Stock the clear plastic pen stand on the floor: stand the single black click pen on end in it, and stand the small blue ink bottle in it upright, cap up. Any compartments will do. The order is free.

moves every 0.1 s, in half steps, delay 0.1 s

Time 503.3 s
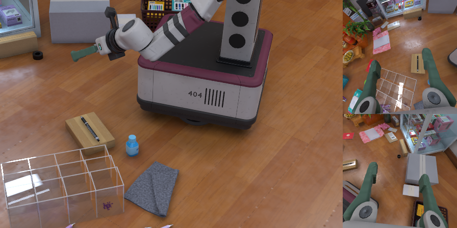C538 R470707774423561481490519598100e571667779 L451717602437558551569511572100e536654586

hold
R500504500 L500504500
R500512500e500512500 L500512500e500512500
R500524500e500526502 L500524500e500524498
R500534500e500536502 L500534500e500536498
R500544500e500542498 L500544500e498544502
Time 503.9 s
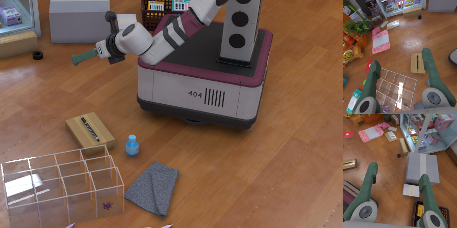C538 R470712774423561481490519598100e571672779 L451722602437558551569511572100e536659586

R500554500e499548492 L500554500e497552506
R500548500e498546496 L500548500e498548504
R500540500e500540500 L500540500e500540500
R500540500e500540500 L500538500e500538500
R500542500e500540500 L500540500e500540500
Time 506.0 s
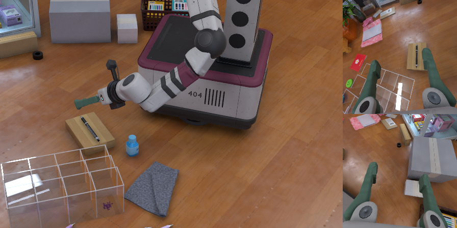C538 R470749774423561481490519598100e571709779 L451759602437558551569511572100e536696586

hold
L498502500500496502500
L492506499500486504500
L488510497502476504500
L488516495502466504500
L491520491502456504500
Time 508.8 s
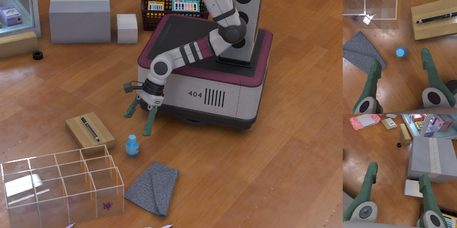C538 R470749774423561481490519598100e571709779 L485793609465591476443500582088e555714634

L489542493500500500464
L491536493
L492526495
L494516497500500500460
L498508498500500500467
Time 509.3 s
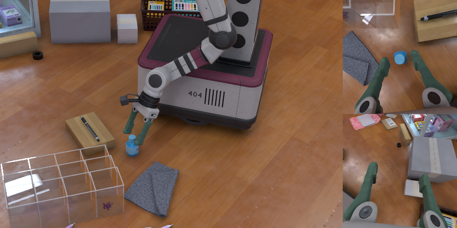C538 R470749774423561481490519598100e571709779 L482803607465591476443500582045e549717631

L498504500
hold
hold
L500498500
L500484498
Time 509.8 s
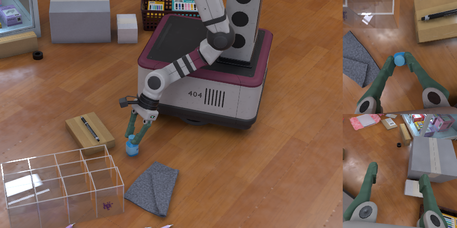C538 R470749774423561481490519598100e571709779 L482803607465591476443500582022e548717631

L496466496500498500493
L487448489500492500500
L476436478500484500500
L459430462500476500500
L443430448500468498500
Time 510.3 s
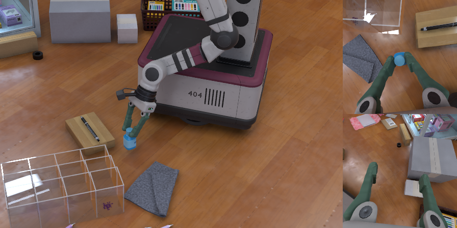C538 R470749774423561481490519598100e571709779 L478791603467591473436499576022e550716626

L430442437498464498500
L426458433498464500500
L431476439498470500500
L443492448498476500500
L457502462500484502500
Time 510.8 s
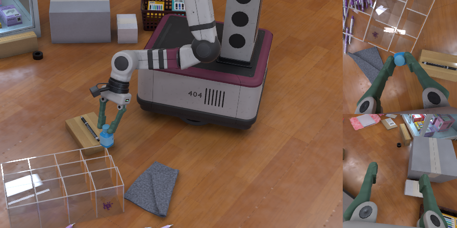C538 R470749774423561481490519598100e571709779 L460779587478591465416500554022e530717609

L472504475
L487502487
hold
L500500500
hold
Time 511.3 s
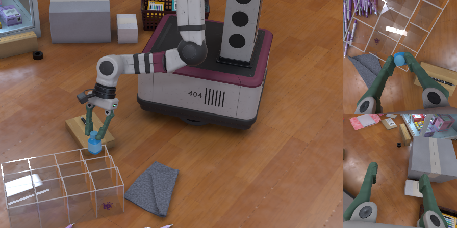C538 R470749774423561481490519598100e571709779 L455780582479591464413500550022e526716606

L500504502
L500516502
L500532500
L500546500
L500554500
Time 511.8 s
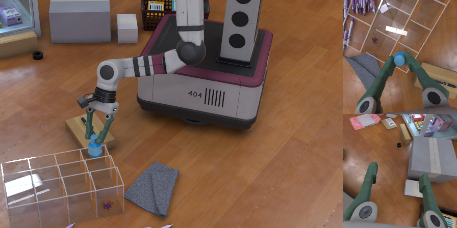C538 R470749774423561481490519598100e571709779 L455787582479591464413500550022e524718609

L500558502
L500558502
L502548500
L500536500
L500522502
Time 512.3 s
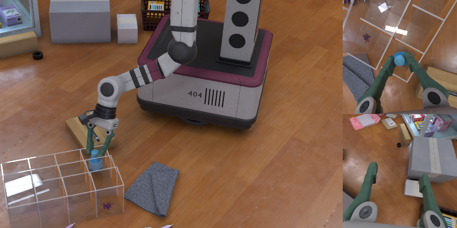C538 R470749774423561481490519598100e571709779 L455801582479591464413500550022e518721615

L502512500500500500514
L500506500500500500507
hold
hold
hold
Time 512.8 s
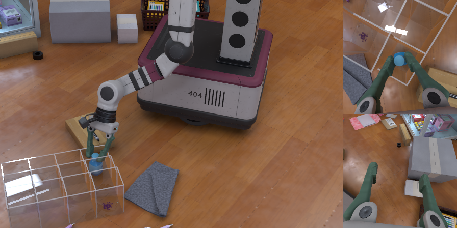C538 R470749774423561481490519598100e571709779 L455803583479591464413500550029e517721616

hold
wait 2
L502478502500498500500
L503456506504494500500
L505444515514484499500
L506444523524474498500
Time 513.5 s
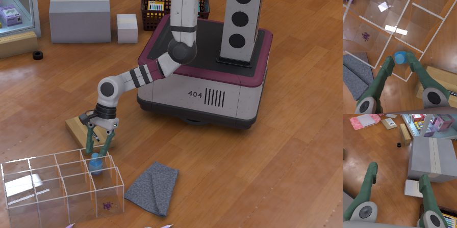C538 R470749774423561481490519598100e571709779 L455796584480592465411498546029e521720613

L505452531532468499500
L502462538534464499500
L500470544536462499500
L500478546536462499500
L499486548536462499500
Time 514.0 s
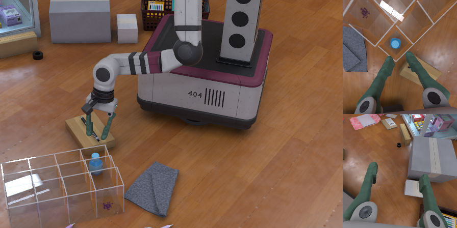C538 R470749774423561481490519598100e571709779 L456785593487598489402488514029e522715604

L497494550536462499500
L495502552536464499500
L493510550536464499500
L494518546536462499500
L494526540534464501500
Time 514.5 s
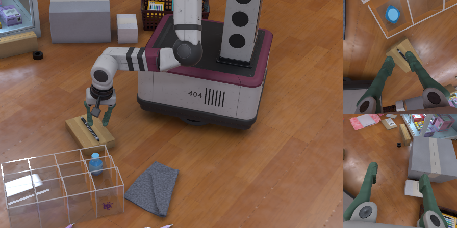C538 R470749774423561481490519598100e571709779 L455785607486598517404491475029e521714601

L495528530530468501500
L494526520526472500500
L495520512518480500500
L497514506512488501500
L500508502506494501500
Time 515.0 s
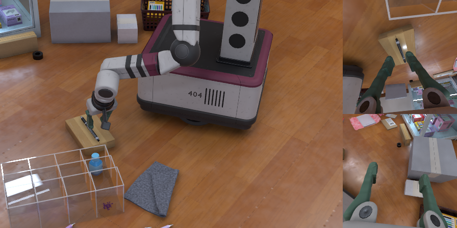C538 R470749774423561481490519598100e571709779 L453792613479591535413499450029e520714602

hold
hold
L497514506
L495530512
L491542515
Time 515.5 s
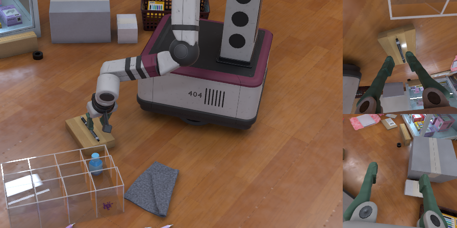C538 R470749774423561481490519598100e571709779 L453795614478591536414500449029e518716604

L489548515
L491544513
L495536512
L497526506
L498516502500500500471
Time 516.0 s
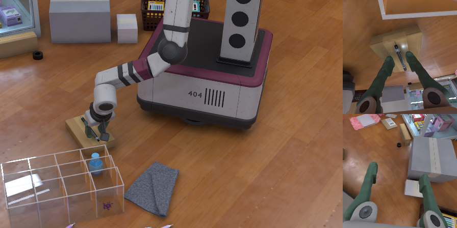C538 R470749774423561481490519598100e571709779 L451806618479591537414500449029e510719611

L498508500
L500506498
hold
hold
hold
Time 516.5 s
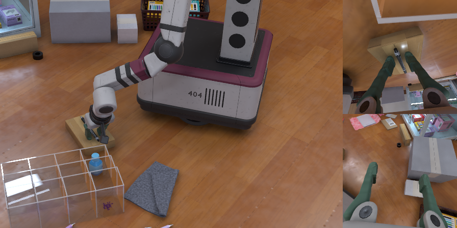C538 R470749774423561481490519598100e571709779 L450808617478591537414500449018e509719612

L502504502
hold
hold
L502484500498500500500
L502466498494504499500
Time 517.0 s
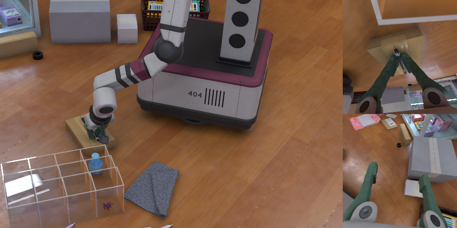C538 R470749774423561481490519598100e571709779 L450808618478591536414500449009e510719612

L501450494486510501500
L501442490476516500500
L500440484466522501500
L500442480458526500500
L500444476456526500500
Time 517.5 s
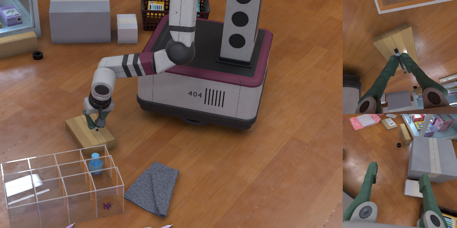C538 R470749774423561481490519598100e571709779 L451793615482597518408490463009e519719611

L501446472454526500500
L501448468454528500500
L499448464454528500500
L500450460454526500500
L500452458454526500500
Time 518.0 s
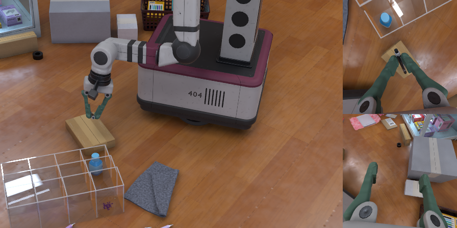C538 R470749774423561481490519598100e571709779 L451779606482596481402480494009e522722618

L500454454452528499500
L501456452452528499500
L499460450454528502500
L499464446454528502500
L499468444454528502500
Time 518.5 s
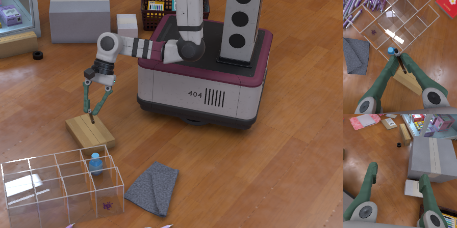C538 R470749774423561481490519598100e571709779 L451767593472581448405485528009e527722621

L500472442454526502500
L500476442454526502500
L499482444456526500500
L499488450462524500500
L500494456470520501500
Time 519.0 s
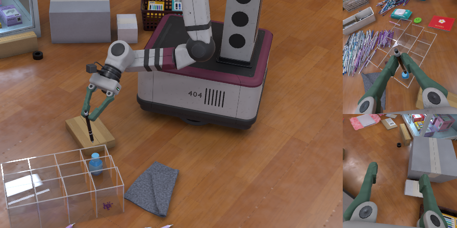C538 R470749774423561481490519598100e571709779 L451761578456554428415502553009e534719616

L502502462480512500500
L501504468490506501500
L502504482496502500500
L501502494
L500500500500500500500
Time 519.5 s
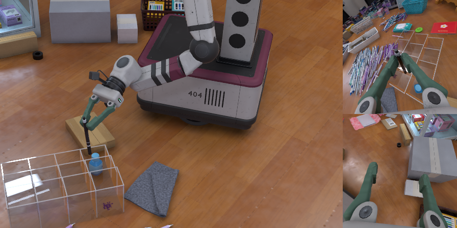C538 R470749774423561481490519598100e571709779 L451761570450544425420510559009e535717612

hold
L500502500
L500520500
L500540502
L500558502502500500500
L500570500504500500500
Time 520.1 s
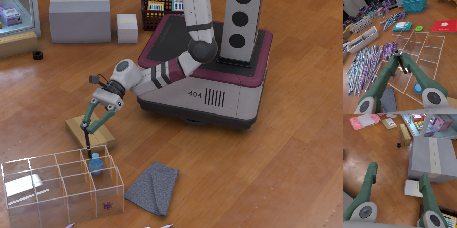C538 R470749774423561481490519598100e571709779 L451767570450543425420510559009e532718614

L500576500
L500574500
L502562500
L502548500
L502532500502500498500
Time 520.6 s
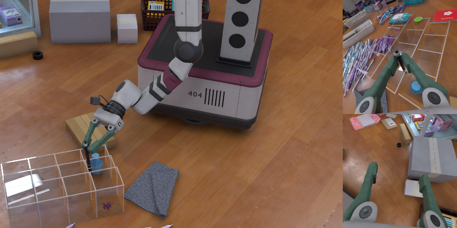C538 R470749774423561481490519598100e571709779 L451786570450544426420509559009e521721617

L500518500502500498515
L500508500502500500514
hold
hold
hold
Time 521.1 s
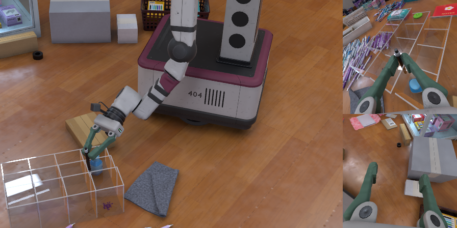C538 R470749774423561481490519598100e571709779 L451789570450545426420508560014e519721617

hold
hold
hold
L505492509
L512480517500500498500
L518464526504500496500
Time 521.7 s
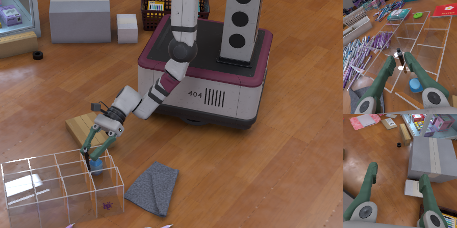C538 R470749774423561481490519598100e571709779 L452788571450545426420509559023e523721618

L519450530509500495537
L519434528515498489500
L516422524524498484500
L512424519526500482500
L507432513524500482500
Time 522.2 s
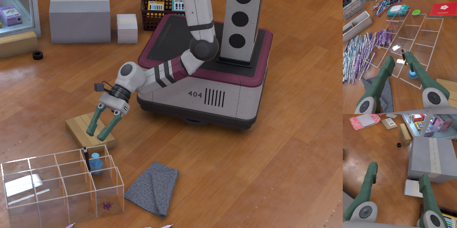C538 R470749774423561481490519598100e571709779 L457771578456561434421507560035e538718616

L503446506519500486500
L502462504513500491500
L500480502507500495500
hold
hold
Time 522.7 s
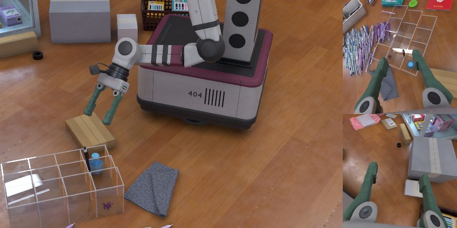C538 R470749774423561481490519598100e571709779 L458760580461573444422506562060e539715610

hold
hold
hold
hold
hold
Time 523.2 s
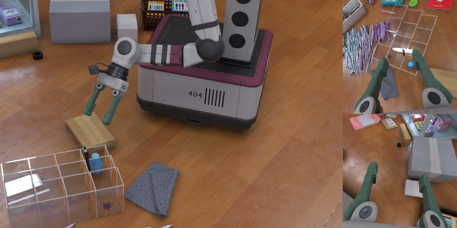C538 R470749774423561481490519598100e571709779 L457760580462573443422507562060e539715610

hold
hold
hold
hold
hold
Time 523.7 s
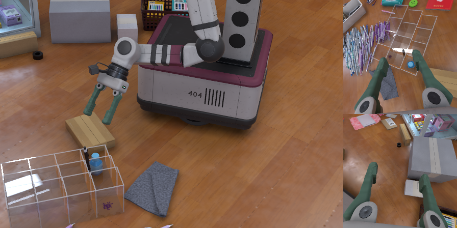C538 R470749774423561481490519598100e571709779 L457760580462573443422507562060e539715610

done
